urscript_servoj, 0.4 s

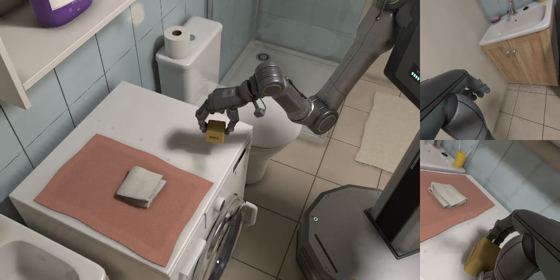R joints 28 -4 116 -27 -101 21, 657 -234 101, 12 -6 -99, 88 -45 14, 51, tips 18 20 148, 28 89 149, 7 88 149, -12 50 67, -26 49 61. L joints 31 49 98 45 -88 14, 688 496 165, 0 0 -100, -100 0 0, 114, tips 18 13 147, 25 -124 148, 5 -124 149, -15 -125 145, -33 -123 122. Torso joints 761. Camera 957 555 992, -22 -63 -75, -95 33 1
servoj([0.4846, -0.0691, 2.0222, -0.4637, -1.7706, 0.3629]) # right
rq_move(142) # right
set_thumb([0.018, 0.020, 0.148]) # right
set_index([0.028, 0.089, 0.149]) # right
set_middle([0.007, 0.088, 0.149]) # right
set_ring([-0.012, 0.050, 0.067]) # right
set_little([-0.026, 0.049, 0.061]) # right
servoj([0.5374, 0.8627, 1.7053, 0.7936, -1.5362, 0.2491]) # left
rq_move(0) # left
set_thumb([0.018, 0.013, 0.147]) # left
set_index([0.025, -0.124, 0.148]) # left
set_middle([0.005, -0.124, 0.149]) # left
set_ring([-0.015, -0.125, 0.145]) # left
set_little([-0.033, -0.123, 0.122]) # left
set_torso([0.761])

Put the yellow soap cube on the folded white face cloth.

servoj([0.7234, -0.0411, 1.6297, -0.4790, -1.6824, 0.5574]) # right
rq_move(174) # right
set_thumb([0.020, 0.048, 0.142]) # right
set_index([0.027, 0.074, 0.146]) # right
set_middle([0.007, 0.074, 0.145]) # right
servoj([0.5366, 0.8634, 1.7068, 0.7945, -1.5362, 0.2500]) # left
